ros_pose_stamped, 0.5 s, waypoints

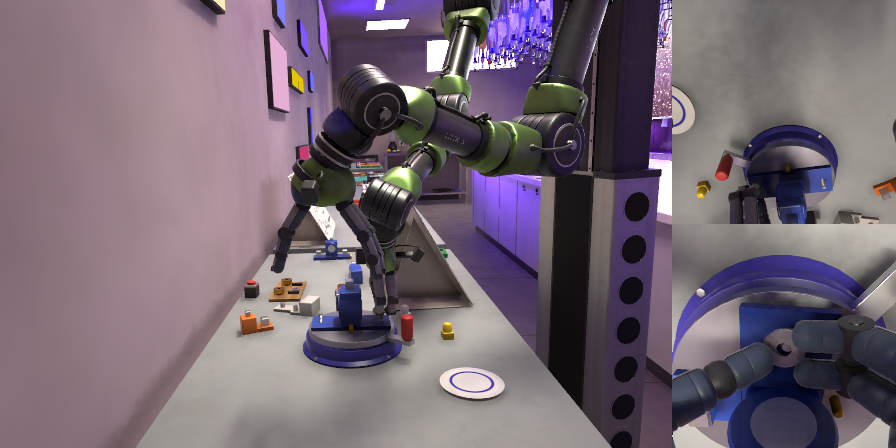R 451 107 67, 0 0 -100, 11 99 0, 9, tips 0 -14 129, 12 13 130, -12 12 130. L 600 320 232, 0 0 -100, 86 -50 0, 126, tips 0 75 145, 12 -74 147, -12 -74 147. Base. Camera 743 989 415, -23 -96 -18, -97 24 -4
right_pose: {position: {x: 0.4506, y: 0.1067, z: 0.0671}, orientation: {x: -0.055, y: -0.998, z: 0.001, w: 0.000}}
right_gripper: {position: 0.0093}
right_thumb: {thumb_x: 0.0000, thumb_y: -0.0139, thumb_z: 0.1292}
right_index: {index_x: 0.0115, index_y: 0.0127, index_z: 0.1303}
right_middle: {middle_x: -0.0115, middle_y: 0.0121, middle_z: 0.1304}
left_pose: {position: {x: 0.6003, y: 0.3202, z: 0.2320}, orientation: {x: -0.867, y: -0.498, z: 0.001, w: 0.000}}
left_gripper: {position: 0.1261}
left_thumb: {thumb_x: 0.0000, thumb_y: 0.0752, thumb_z: 0.1454}
left_index: {index_x: 0.0115, index_y: -0.0741, index_z: 0.1465}
left_middle: {middle_x: -0.0115, middle_y: -0.0741, middle_z: 0.1465}
base: {forward: 0.0000, left: 0.0000, turn_left: 0.000}

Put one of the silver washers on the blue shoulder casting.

right_pose: {position: {x: 0.4504, y: 0.1093, z: 0.0656}, orientation: {x: -0.055, y: -0.998, z: 0.001, w: 0.000}}
right_gripper: {position: 0.0000}
right_thumb: {thumb_x: 0.0000, thumb_y: -0.0091, thumb_z: 0.1264}
right_index: {index_x: 0.0115, index_y: 0.0098, index_z: 0.1292}
right_middle: {middle_x: -0.0115, middle_y: 0.0096, middle_z: 0.1292}
left_pose: {position: {x: 0.6003, y: 0.3201, z: 0.2319}, orientation: {x: -0.867, y: -0.498, z: 0.001, w: 0.001}}
base: {forward: 0.0001, left: 0.0000, turn_left: 0.000}
